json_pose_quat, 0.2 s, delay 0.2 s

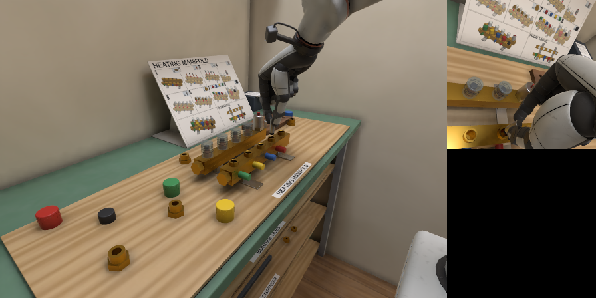R 544 -53 128, 0 1 -100, 89 -45 0, 0, tips 21 53 176, 23 81 178, 10 63 89, -15 60 80, -31 59 73. Base. Camera 209 499 321, 63 -66 -41, -73 -68 -2
{"arm": {"position": [0.544, -0.053, 0.128], "rotation": [0.003, -0.851, -0.525, -0.001], "gripper": 0.000, "thumb": [0.021, 0.053, 0.176], "index": [0.023, 0.081, 0.178], "middle": [0.010, 0.063, 0.089], "ring": [-0.015, 0.060, 0.080], "little": [-0.031, 0.059, 0.073]}, "base": [0.000, 0.000, 0.000]}

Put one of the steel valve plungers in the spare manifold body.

{"arm": {"position": [0.544, -0.053, 0.120], "thumb": [0.022, 0.067, 0.172], "index": [0.024, 0.069, 0.173], "middle": [0.009, 0.062, 0.090], "ring": [-0.015, 0.060, 0.079]}}
